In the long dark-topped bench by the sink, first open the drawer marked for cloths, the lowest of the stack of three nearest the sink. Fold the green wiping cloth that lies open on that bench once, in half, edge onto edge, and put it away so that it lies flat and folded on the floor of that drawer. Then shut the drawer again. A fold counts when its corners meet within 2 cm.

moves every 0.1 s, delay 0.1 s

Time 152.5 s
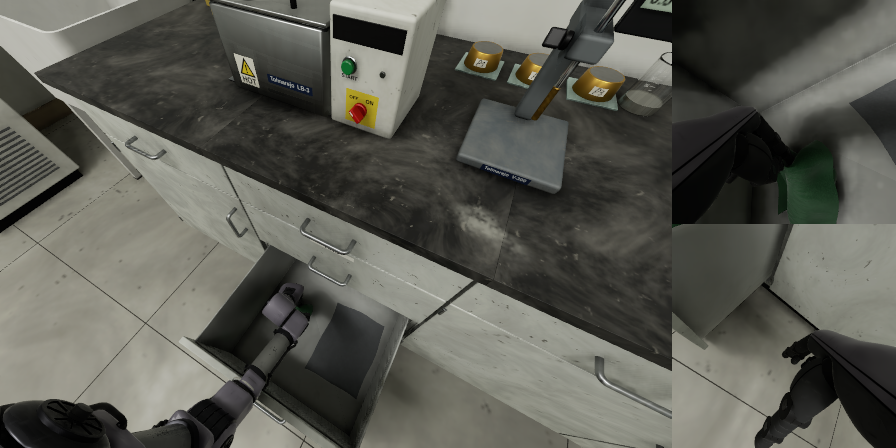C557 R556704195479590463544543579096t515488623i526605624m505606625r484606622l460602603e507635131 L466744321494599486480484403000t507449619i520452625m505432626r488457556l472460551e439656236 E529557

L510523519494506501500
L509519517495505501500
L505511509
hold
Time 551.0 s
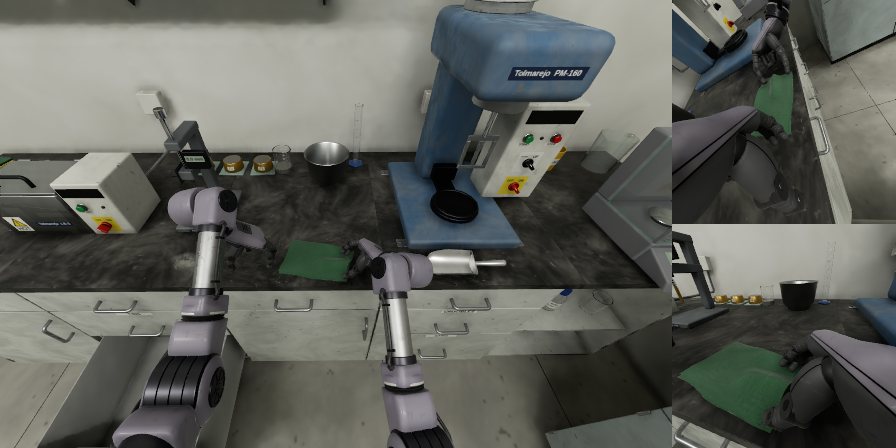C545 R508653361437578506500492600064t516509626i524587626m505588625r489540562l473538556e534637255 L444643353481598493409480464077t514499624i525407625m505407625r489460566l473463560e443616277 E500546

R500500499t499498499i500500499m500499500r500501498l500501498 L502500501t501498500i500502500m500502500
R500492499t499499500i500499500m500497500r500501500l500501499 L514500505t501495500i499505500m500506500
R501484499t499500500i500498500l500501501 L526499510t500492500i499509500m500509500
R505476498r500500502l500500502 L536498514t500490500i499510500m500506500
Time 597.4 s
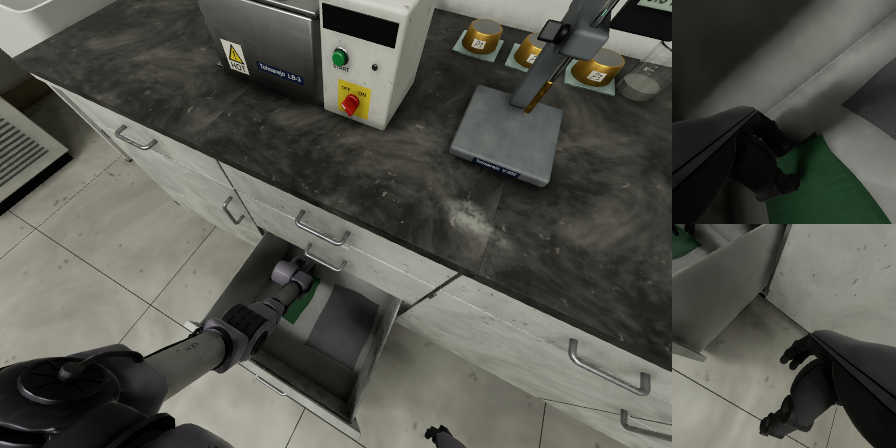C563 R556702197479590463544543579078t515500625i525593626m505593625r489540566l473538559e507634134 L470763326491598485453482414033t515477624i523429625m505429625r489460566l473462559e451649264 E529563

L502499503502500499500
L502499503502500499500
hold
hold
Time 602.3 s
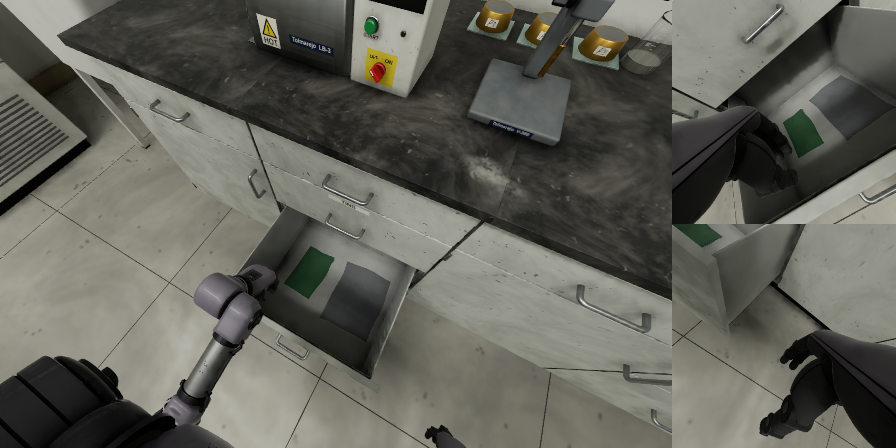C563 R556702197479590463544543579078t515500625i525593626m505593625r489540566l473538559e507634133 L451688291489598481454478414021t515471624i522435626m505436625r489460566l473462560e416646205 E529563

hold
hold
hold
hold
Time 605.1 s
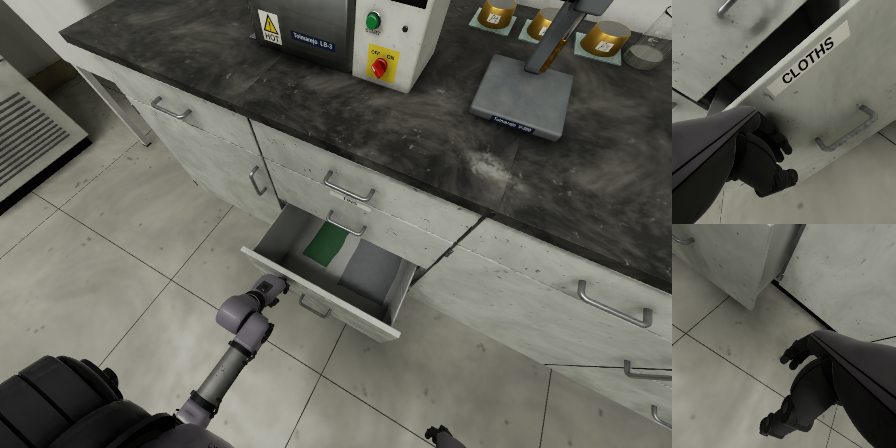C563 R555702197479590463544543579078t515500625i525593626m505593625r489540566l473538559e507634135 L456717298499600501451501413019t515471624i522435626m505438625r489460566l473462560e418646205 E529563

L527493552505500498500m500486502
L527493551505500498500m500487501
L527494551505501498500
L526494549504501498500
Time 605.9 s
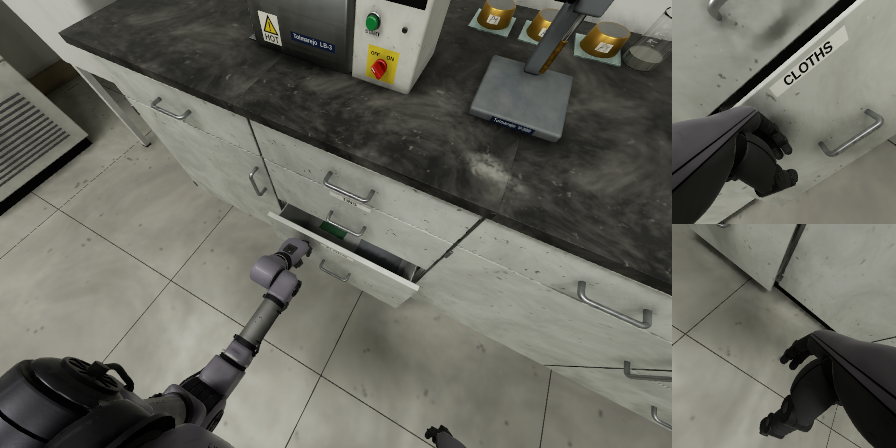C563 R555702197479590463544543579078t515500625i525593626m505593625r489540566l473538559e507634134 L473717329504599510452511413022t515471624i522435626m505433625r489460566l473462560e432654230 E529563

L511495522m500492501
L511495521502501499500
L508494517m500493501
L506494512m500493501
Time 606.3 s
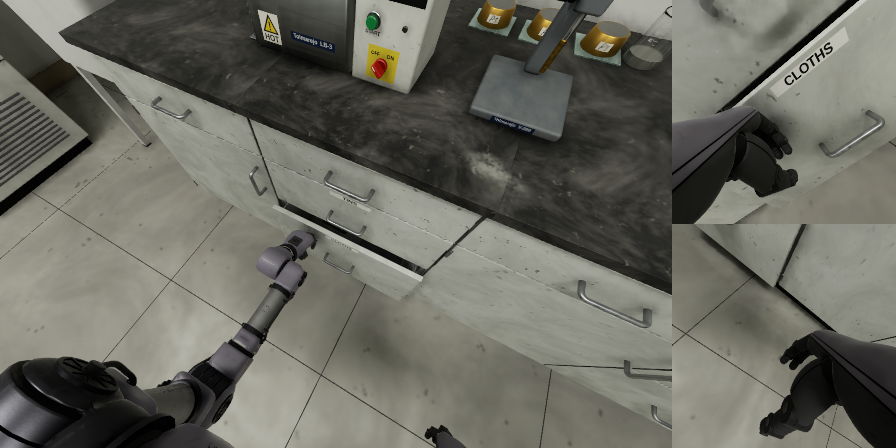C563 R555702197479590463544543579078t515500625i525593626m505593625r489540566l473538559e507634134 L476717335506599512452513413022t515471624i522435626m505433626r489460566l473462560e435655236 E529563

L505494509501500500500m500494501
hold
L504495508
L504495508m500494501
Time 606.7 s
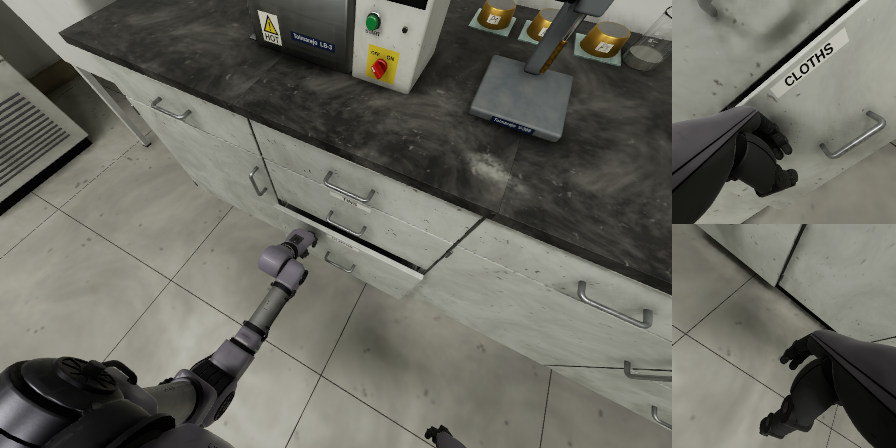C563 R555702197479590463544543579078t515500625i525593626m505593625r489540566l473538559e507634134 L477716336506599512452514413021t515471624i522435626m505434626r489460566l473462560e436655237 E529563

L505495510
L506494512
L507494513
L507494514
L507494514m500492501
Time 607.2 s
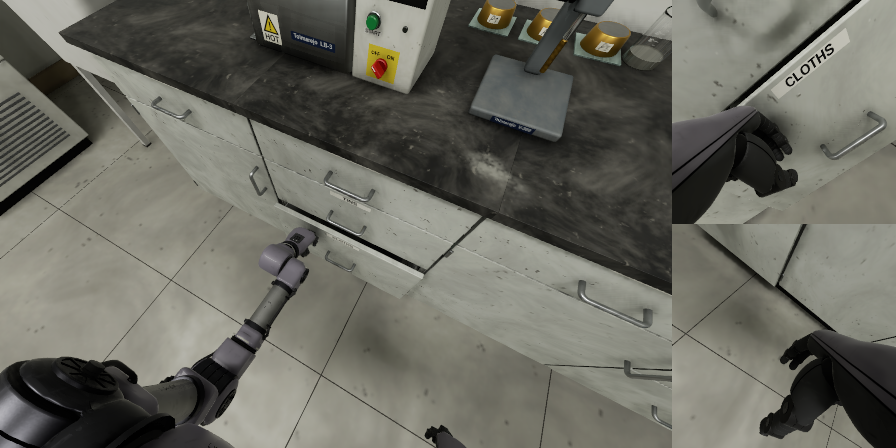C563 R555702197479590463544543579078t515500625i525593626m505593625r489540566l473538559e507634134 L477716338506599512452514413020t515471624i522435626m505436626r489460566l473462560e437655238 E529563

L507494515
L507494514
L507493514
L507493514m500491501
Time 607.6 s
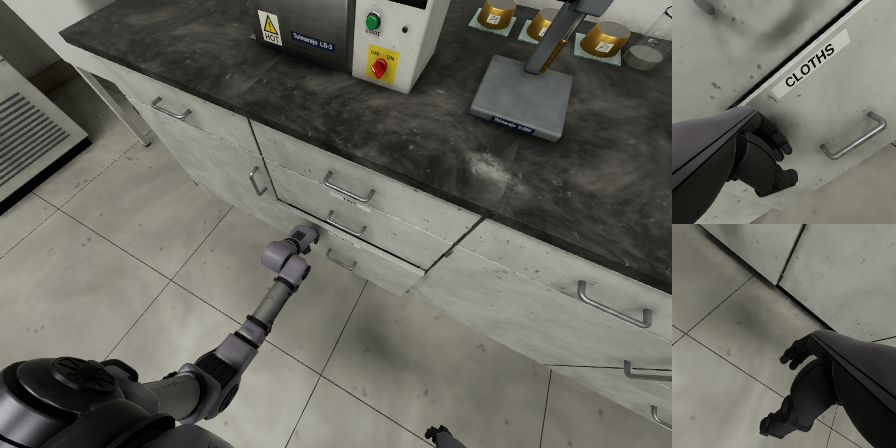C563 R555702197479590463544543579078t515500625i525593626m505593625r489540566l473538559e507634134 L478716340506599512452514413020t515471624i522435626m505436625r489460566l473462560e438655240 E529563

L507493515
L508493515
L508493515m500490501
L507493515m500489501
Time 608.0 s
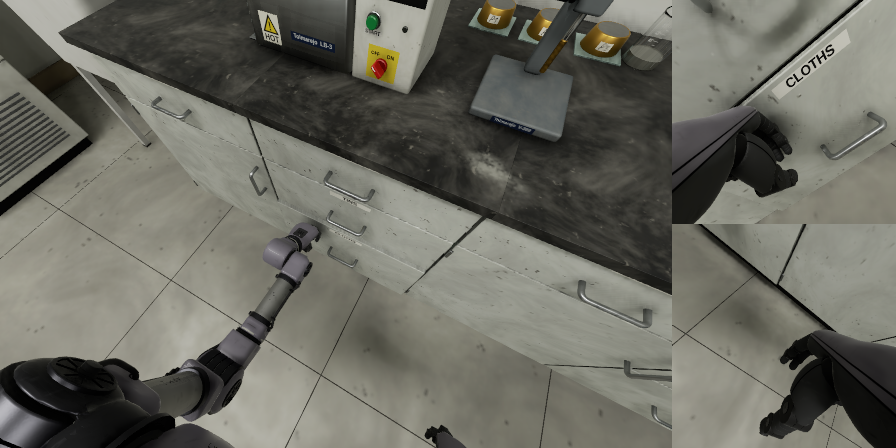C563 R555702197479590463544543579078t515500625i525593626m505593625r489540566l473538559e507634134 L480716342506599512452513413020t515471624i522435626m505437625r489460566l473462560e439654242 E529563

L507493514
L507493514
L507493514m500489501
L502499505
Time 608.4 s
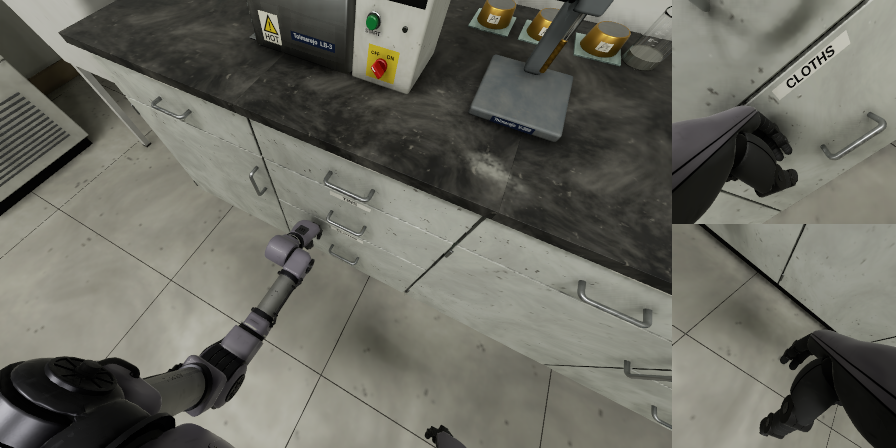C563 R555702197479590463544543579078t515500625i525593626m505593625r489540566l473538559e507634134 L481716344506599512452513413020t515471624i522435626m505437625r489460566l473462560e440654244 E529563

L502499505500500500500m500488501
hold
hold
Lm500493501
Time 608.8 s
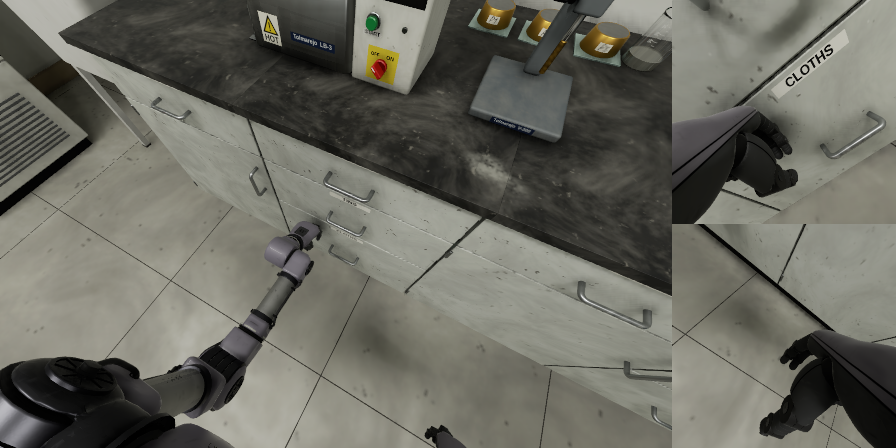C563 R555702197479590463544543579078t515500625i525593626m505593625r489540566l473538559e507634134 L480716343506599513452514413022t515471624i522435626m505433625r489460566l473462560e440654243 E529563

Lm500494501
L503496507t500501500i500499500m500493501
L499492498t500505500i500495500m500490501
L492487486498501501500t500508500i501492500m500486500
L484483472497501502500t500510500i501490500m500484499
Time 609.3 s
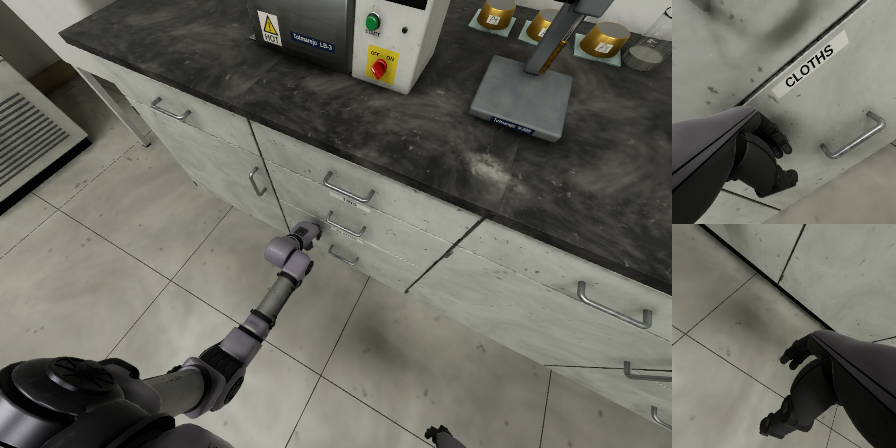C563 R556702197479590463544543579078t515500625i525593626m505593625r489540566l473538559e507634134 L480715343506599513452514413026t515473624i522434626m505429626r489460566l473462560e439655242 E529563

L477482460496501503500t500511500i501489500m500493499
L475482454496500503500m500500499
L476481456496500502500m500504500
L481483464496500501500
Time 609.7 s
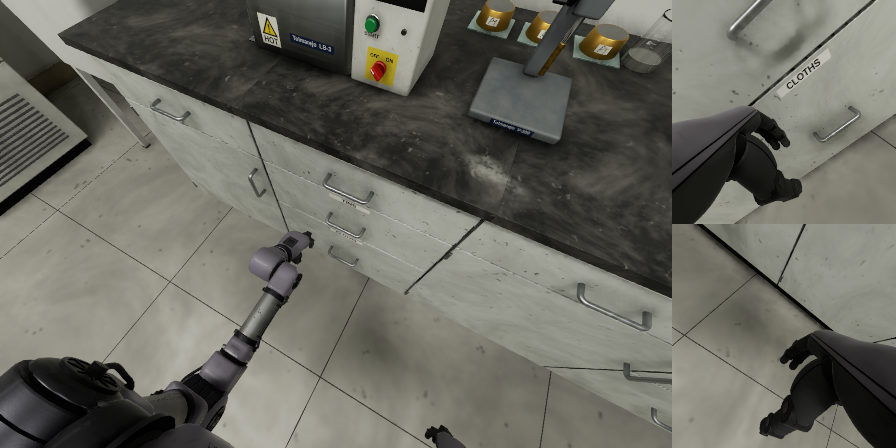C563 R556702197479590463544543579078t515500625i525593626m505593625r489540566l473538559e507634134 L472708328503600509451509413051t515485624i523421626m505416625r489460566l473462560e431654228 E529563

L485486473497501501500
L490491484
L496496493499500501500
hold
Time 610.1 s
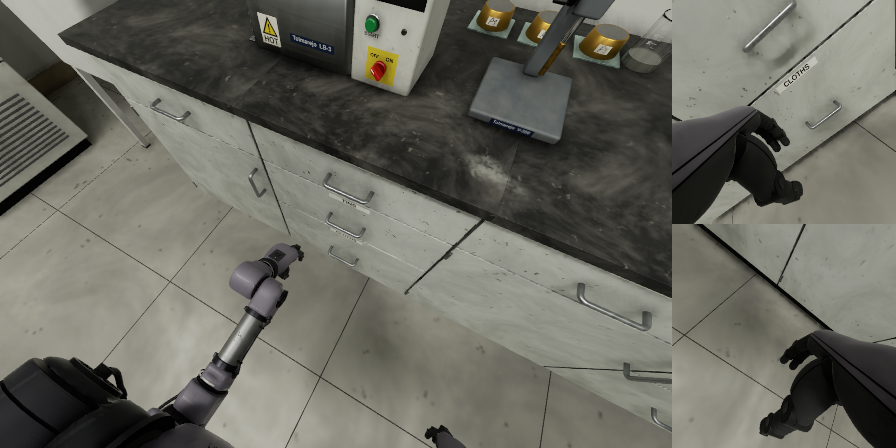C563 R556702197479590463544543579078t515500625i525593626m505593625r489540566l473538559e507634134 L465702316501600505450505413052t515486624i524420626m505419625r489460566l473462560e424652217 E529563

hold
hold
hold
hold
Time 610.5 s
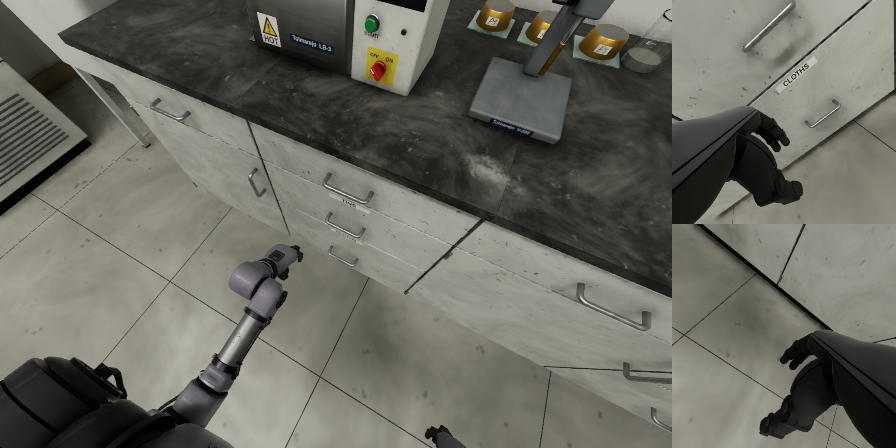C563 R556702197479590463544543579078t515500625i525593626m505593625r489540566l473538559e507634134 L465702315501600505451504413052t515486624i524420626m505419625r489460566l473462560e424652217 E529563

hold
L500500500
hold
hold
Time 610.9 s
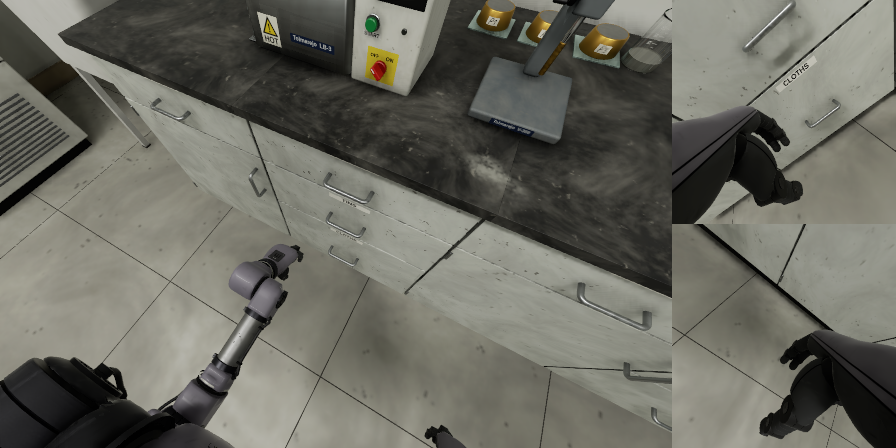C563 R556702197479590463544543579078t515500625i525593626m505593625r489540566l473538559e507634134 L465702315501600505451504413052t515486624i524420626m505419625r489460566l473462560e424652217 E529563

hold
hold
hold
hold
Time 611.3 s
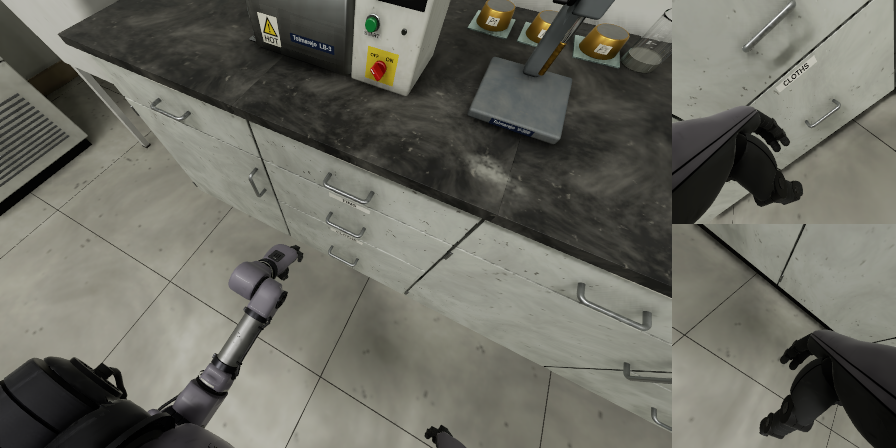C563 R556702197479590463544543579078t515500625i525593626m505593625r489540566l473538559e507634134 L465702315501600505451504413052t515486624i524420626m505419625r489460566l473462560e424652217 E529563

hold
hold
hold
hold
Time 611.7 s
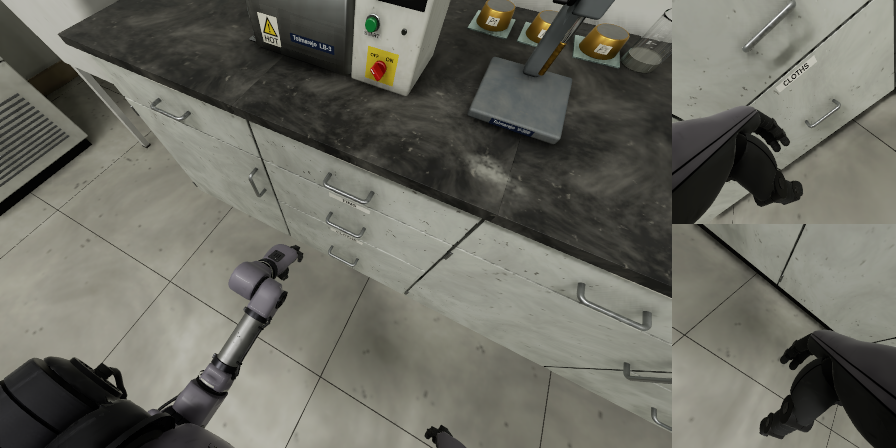C563 R556702197479590463544543579078t515500625i525593626m505593625r489540566l473538559e507634134 L465702315501600505451504413052t515486624i524420626m505419625r489460566l473462560e424652217 E529563

done
